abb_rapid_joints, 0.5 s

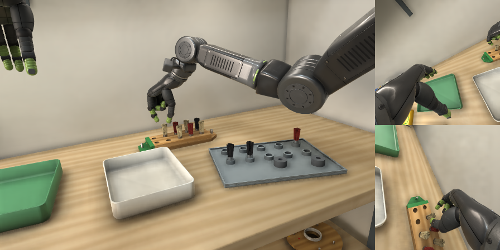R joints 46 15 -15 65 29 -71 -11, 642 -231 83, 0 0 -100, 95 30 0, 14, tips 15 26 124, 15 68 126, 6 43 74, -10 40 66, -21 39 60. L joints 95 33 -85 89 68 -71 46, 580 109 288, 0 0 -100, -98 22 0, 96, tips 15 12 123, 21 -106 124, 4 -106 125, -13 -107 122, -28 -104 102. Torso joints 382. Camera 62 254 322, 66 -67 -33, -73 -68 -7
T_ROB_R: MoveAbsJ [45.9,15.2,-14.7,65.1,28.8,-71.0,-10.6], vmax, fine, tool0;
T_ROB_R: g_MoveTo 14.3;
T_ROB_R: Set_thumb [15.4,26.1,124.4];
T_ROB_R: Set_index [15.3,68.0,125.5];
T_ROB_R: Set_middle [6.0,42.9,73.6];
T_ROB_R: Set_ring [-9.8,39.7,65.5];
T_ROB_R: Set_little [-21.0,38.8,59.6];
T_ROB_L: MoveAbsJ [95.0,32.9,-84.5,88.7,67.7,-71.5,46.3], vmax, fine, tool0;
T_ROB_L: g_MoveTo 96.0;
T_ROB_L: Set_thumb [15.0,12.0,123.1];
T_ROB_L: Set_index [21.1,-105.6,124.2];
T_ROB_L: Set_middle [4.0,-106.2,125.3];
T_ROB_L: Set_ring [-12.6,-106.9,121.5];
T_ROB_L: Set_little [-28.1,-104.4,102.2];
Set_torso [381.5];

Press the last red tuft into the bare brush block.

T_ROB_R: MoveAbsJ [38.8,20.2,-11.6,82.6,28.0,-80.0,-3.1], vmax, fine, tool0;
T_ROB_R: g_MoveTo 14.1;
T_ROB_R: Set_thumb [15.4,26.2,124.4];
T_ROB_R: Set_index [14.8,68.3,124.8];
T_ROB_R: Set_middle [5.8,43.4,73.5];
T_ROB_R: Set_ring [-9.8,39.7,65.7];
T_ROB_R: Set_little [-21.1,39.3,59.3];
